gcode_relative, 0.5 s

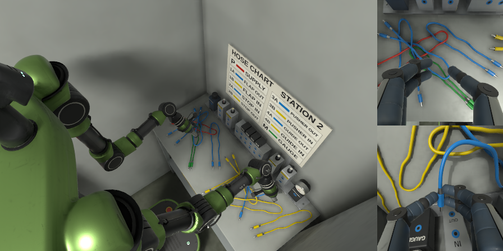R 624 -249 76, 21 -1 -98, 14 99 2, 6, tips 0 -11 142, 12 12 145, -12 13 145. L 514 223 142, 47 0 -88, -8 -100 -4, 25, tips 0 21 145, 12 -21 147, -12 -21 147. Base. Camera 212 -380 1277, 22 48 -85, 83 -54 -10

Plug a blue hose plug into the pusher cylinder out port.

T1 G91 G1 X-0.4 Y0.0 Z1.1 A0.0 B0.0 C0.0 S0.0
T2 G91 G1 X-0.4 Y0.2 Z0.3 A0.0 B0.0 C0.0 S24.8
